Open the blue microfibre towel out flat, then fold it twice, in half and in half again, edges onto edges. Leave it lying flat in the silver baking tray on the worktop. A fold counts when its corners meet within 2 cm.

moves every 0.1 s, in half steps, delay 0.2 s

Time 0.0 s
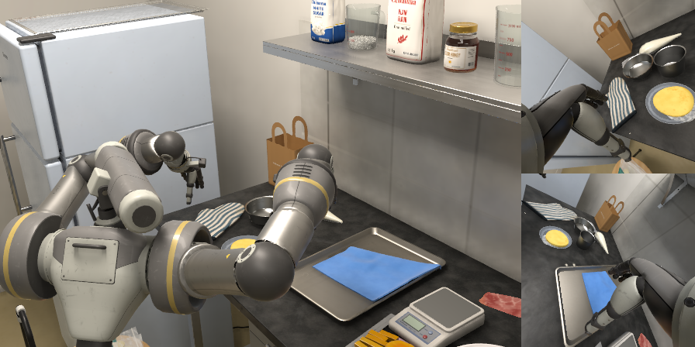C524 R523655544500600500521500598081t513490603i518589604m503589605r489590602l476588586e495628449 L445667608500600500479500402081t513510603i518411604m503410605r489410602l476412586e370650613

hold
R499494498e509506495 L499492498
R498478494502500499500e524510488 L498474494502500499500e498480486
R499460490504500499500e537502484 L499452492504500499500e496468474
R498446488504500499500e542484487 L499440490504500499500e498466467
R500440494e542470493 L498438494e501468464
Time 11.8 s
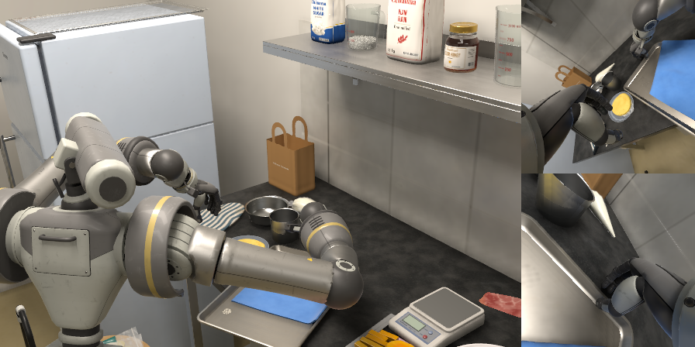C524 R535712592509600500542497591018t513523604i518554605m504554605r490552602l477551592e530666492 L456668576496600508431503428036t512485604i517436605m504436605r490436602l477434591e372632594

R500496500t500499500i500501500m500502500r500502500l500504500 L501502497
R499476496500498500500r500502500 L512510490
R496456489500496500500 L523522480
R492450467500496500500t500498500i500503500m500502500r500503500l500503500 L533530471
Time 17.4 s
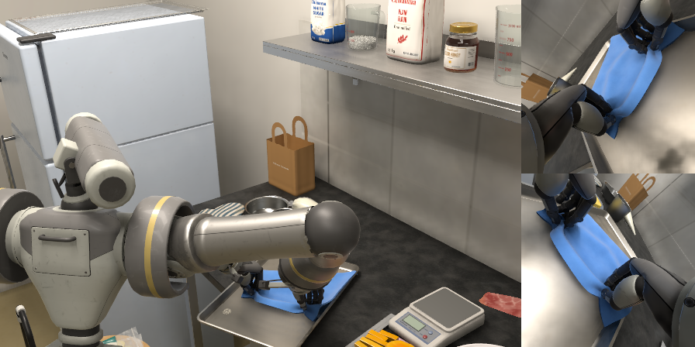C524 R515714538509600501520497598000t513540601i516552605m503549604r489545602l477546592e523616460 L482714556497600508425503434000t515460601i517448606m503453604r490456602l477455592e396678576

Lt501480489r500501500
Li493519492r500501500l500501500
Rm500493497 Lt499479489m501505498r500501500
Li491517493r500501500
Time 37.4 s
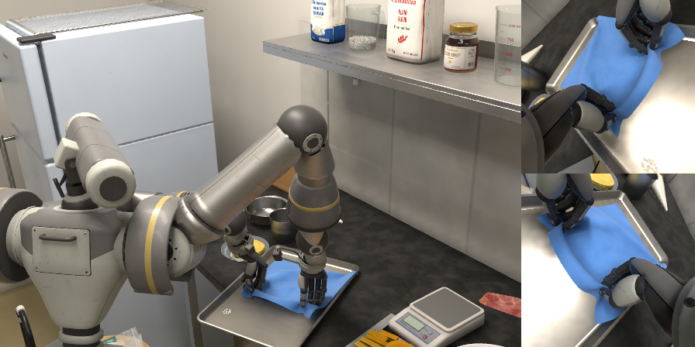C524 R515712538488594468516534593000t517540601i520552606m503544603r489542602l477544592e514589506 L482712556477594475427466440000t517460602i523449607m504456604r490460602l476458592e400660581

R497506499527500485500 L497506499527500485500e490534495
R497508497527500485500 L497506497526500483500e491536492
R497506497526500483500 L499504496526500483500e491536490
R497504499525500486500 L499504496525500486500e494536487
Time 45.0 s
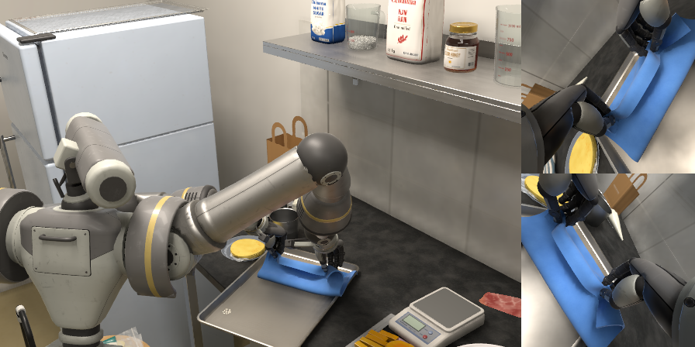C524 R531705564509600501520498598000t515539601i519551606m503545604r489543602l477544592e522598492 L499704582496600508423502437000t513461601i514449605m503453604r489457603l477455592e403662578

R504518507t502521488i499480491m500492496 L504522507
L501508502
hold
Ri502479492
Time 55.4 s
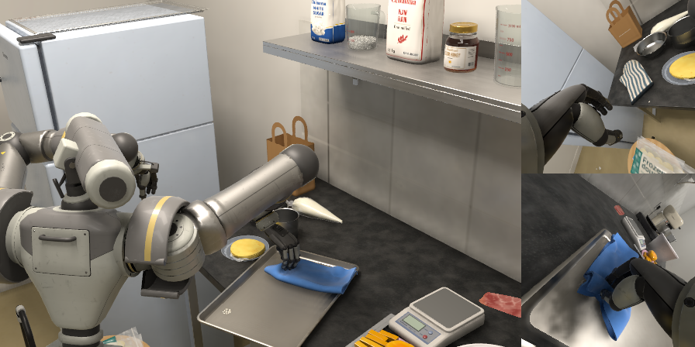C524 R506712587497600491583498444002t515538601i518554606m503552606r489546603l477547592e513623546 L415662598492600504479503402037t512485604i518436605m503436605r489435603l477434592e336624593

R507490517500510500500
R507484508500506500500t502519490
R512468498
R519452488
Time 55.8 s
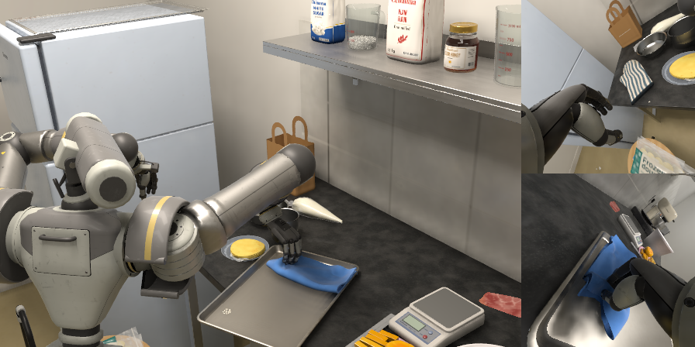C524 R508711590496600491579498439002t513538601i515554606m503552606r489546603l477547592e512624547 L415662598492600504479503402037t512485604i518436605m503436605r489435603l477434592e336624593

R529448478l500499500
R538454469e531484452
R549468461
R558484457
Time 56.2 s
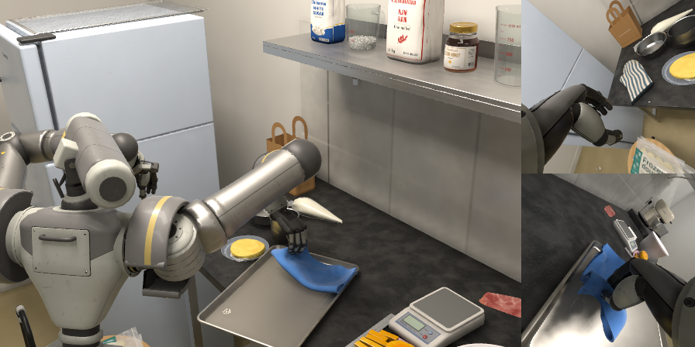C524 R512701587496600492579498438002t513539601i515554606m503552606r489545603l477547592e514619542 L415662598493600504479503402037t512485604i518436605m503436605r489435603l477434592e336624593

R559504456
R556520457
R547534464
R537540471
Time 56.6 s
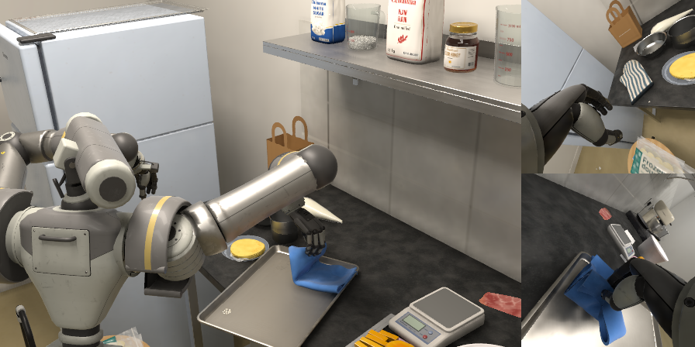C524 R525700577496600492579498438002t513539601i515554606m503552606r489545603l477546592e523619528 L415662598493600504479503402037t512485604i518436605m503436605r489435603l477434592e336624593

R524538482
R513530489
R507516496
R501506497
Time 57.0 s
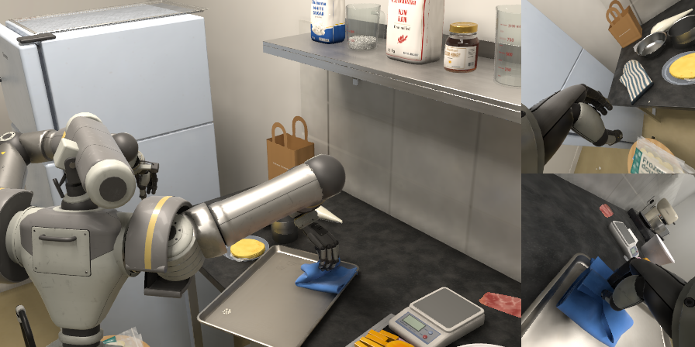C524 R531708572496600491579498438002t513539601i515554606m503552606r489545603l477546592e525623525 L415662598493600504479503402037t512485604i518436605m503436605r489435603l477434592e336624593

hold
hold
hold
hold
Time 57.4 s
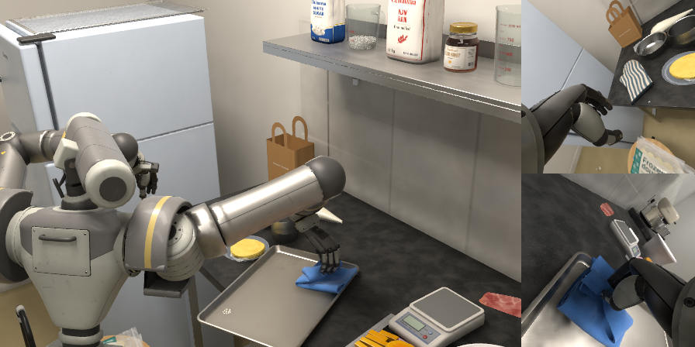C524 R531708572496600492579498438002t513539601i515554606m503552606r489545603l477546592e525623525 L415662598493600504479503402037t512485604i518436605m503436605r489435603l477434592e336624593

hold
R504498499t503517492i502481493l500501500
R507498496t501506498i502488496m501494498r500503500l500504500
R508498493497502497500t500491502i502497498m501501499r501506499l499508500
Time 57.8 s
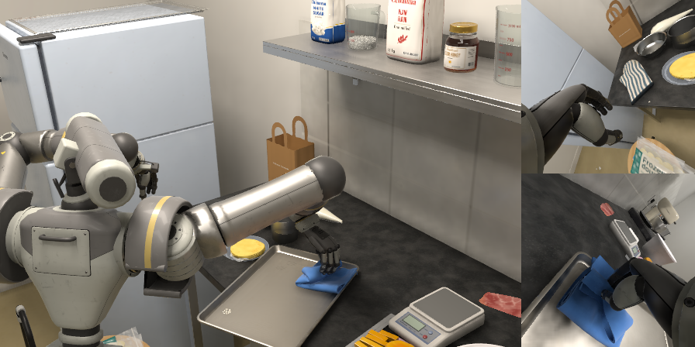C524 R531708572496600491579498438002t513539601i515554606m503552606r489545603l477546592e525623525 L415662598492600504479503402037t512485604i518436605m503436605r489435603l477434592e336624593

R508498493496500493500t499489503i501497499m501499499r501506499l500505499
R509498495493500492500t498485503i501502499m500503499r500507500l501505500
R512496492493500490500i501502500m500502500r500504500l501503500
R515496489489500487500t500493500i500505500m500505500r500506500l500506500
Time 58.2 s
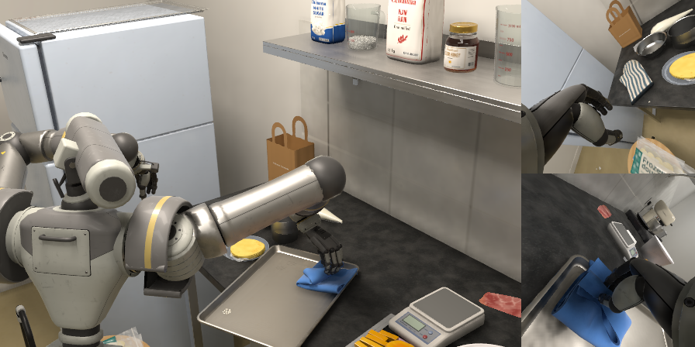C524 R533708571500599488578493438012t513527604i517552605m504552605r490552602l477553592e525623525 L415662598492600504479503402037t512485604i518436605m503436605r489435603l477434592e336624593

R518496484489500485500t500499500i500502500m500501500r500502500l500503500
R522496483489500485500t500498500i500504500m500504500r500505500l500505500
R524494482489500485500t500499500i500502500m500502500r500502500l500503500
R526490481489500485500t500496500i500505500m500505500r500505500l500505500
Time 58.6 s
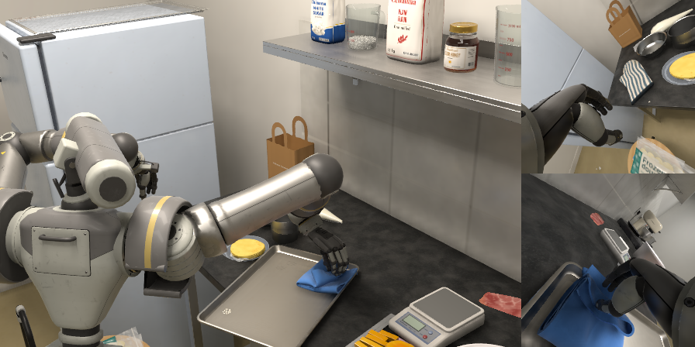C524 R538707567510598481577480439022t512521604i518556605m503556605r490557602l477558592e524622527 L415662598492600504479503402037t512485604i518436605m503436605r489435603l477434592e336624593

R524488482488500487500t500499500i500501500m500501500r500501500l500502500
R520488485489500487500t500496500i500504500m500504500r500504500l500504500
R515484489492500488500t500493500i500506500m500506500r500506500l500506500
R510470491497500497500t500492500i500508500m500508500r500508500l500507500
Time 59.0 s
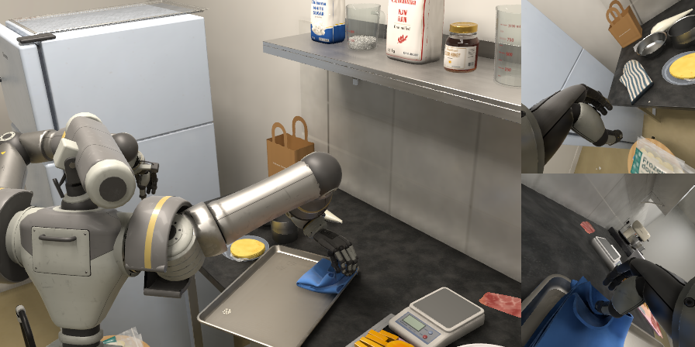C524 R542705563519595473575469441028t512519604i518560605m503560605r490560602l477562592e524622528 L415662598492600504479503402037t512485604i518436605m503436605r489435603l477434592e336624593

R505456494504500505500r500505500
R498452501511500513500e507468462
R493456504514500517500e505468463
R494472506508500512500
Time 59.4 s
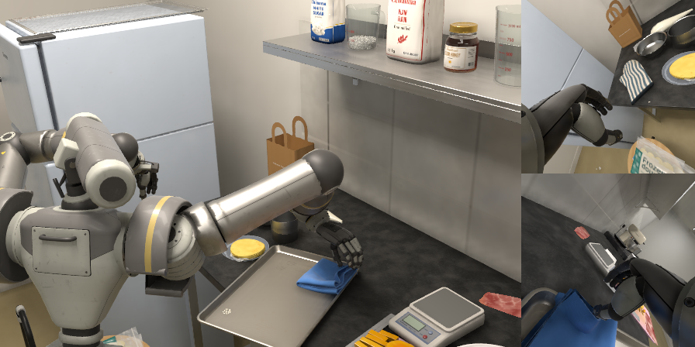C524 R544698562519594474574468441043t512512604i518567605m503567605r490568602l477569592e524619525 L415662598492600504479503402037t512485604i518436605m503436605r489435603l477434592e336624593

R499490503504500505500
hold
hold
R477504507504500507500t501501500i500499500m500499500
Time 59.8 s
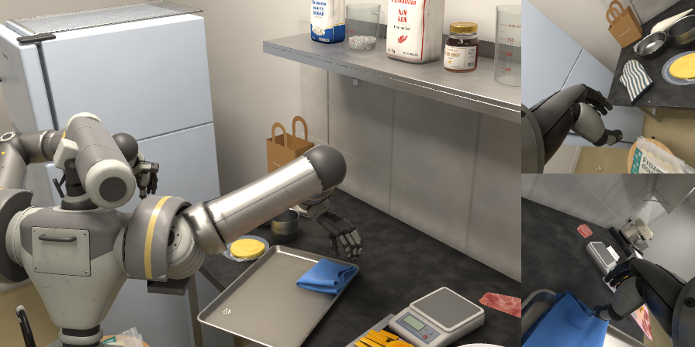C524 R543693563513597479576477440044t512511604i518568605m503568605r490568602l477569592e525615520 L415662598492600504479502402037t512485604i518436605m503436605r489435603l477434592e336624593

R452508513508500512500t501502500i500498500r500499500l500499500
R435518519511500515500t501505500
R432528517511500515500t500509499i500496500m500498500r500498500l500498500
R453542504511500515500t500501500i500500501m500500501
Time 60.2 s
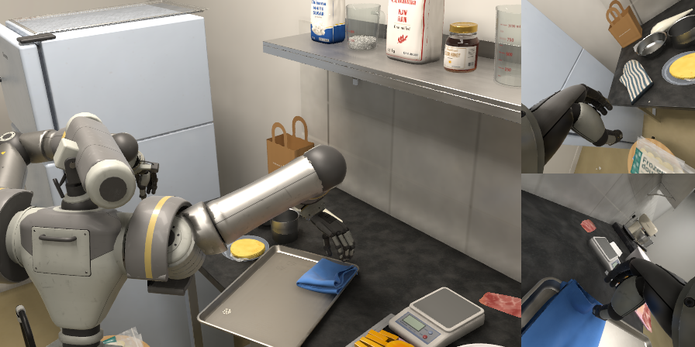C524 R536694565507598483577484439042t513512604i518567605m503567605r490567602l477569592e525615520 L415662598492600504479503402037t512485604i518436605m503436605r489435603l477434592e336624593

R483552493511500513500i500499500m500498500
R502550487507502510500
R509540489t500498500
R510534493
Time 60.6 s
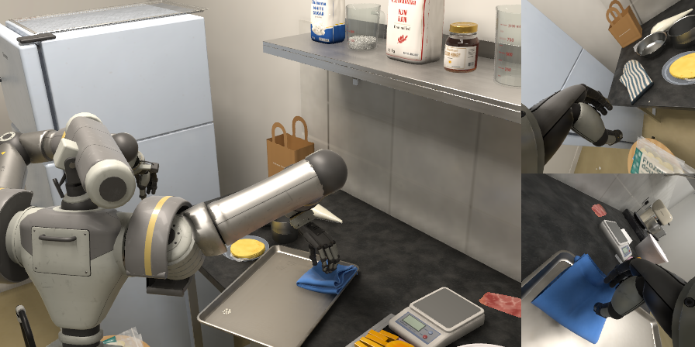C524 R528705565496600491578497438038t513515604i518565605m503565605r490566602l477567592e526619520 L415662598492600504479503402037t512485604i518436605m503436605r489435603l477434592e336624593

R510530493
R507524496
R503516497
R500510500
